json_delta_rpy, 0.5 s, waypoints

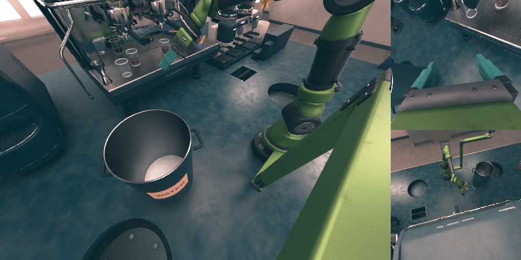R 466 176 298, 39 58 -71, 68 -71 -20, 94. Camera 33 449 538, 43 -42 -80, -70 -72 0

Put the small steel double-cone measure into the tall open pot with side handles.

{"arm": {"position": {"x": 62.7, "y": 100.4, "z": -25.0}, "rotation": {"roll": -3.7, "pitch": -8.0, "yaw": -14.9}, "grip": 0.85}}
